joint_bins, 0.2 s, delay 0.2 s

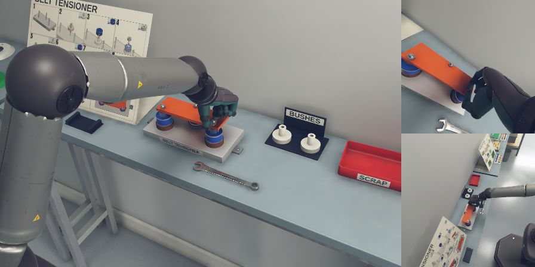R joints 30 28 25 93 -13 26 -2, 622 -73 958, -2 -1 -100, 100 0 -2, 2, tips 18 34 106, 18 58 108, 7 44 65, -10 41 57, -22 41 52. Torso joints 606. Base. Camera -100 -523 1641, 64 43 -64, 52 -85 -6

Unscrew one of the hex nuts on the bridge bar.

136 160 156 96 124 180 59 0 128 128 128 128 128 128 128 128 128 128 128 128 128 128 128 128 128 128 128
